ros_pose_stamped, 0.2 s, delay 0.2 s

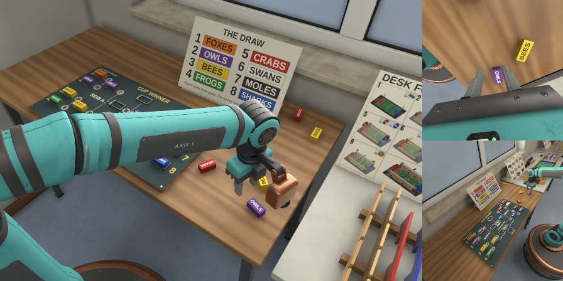R 527 -98 870, 0 1 -100, 99 -11 0, 42. Camera 108 -400 1556, 49 51 -71, 72 -69 0
pose: {position: {x: 0.5273, y: -0.0983, z: 0.8699}, orientation: {x: -0.744, y: -0.668, z: -0.003, w: 0.003}}
gripper: {position: 0.0417}

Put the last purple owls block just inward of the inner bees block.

pose: {position: {x: 0.5281, y: -0.1408, z: 0.8526}, orientation: {x: -0.752, y: -0.659, z: 0.002, w: -0.001}}
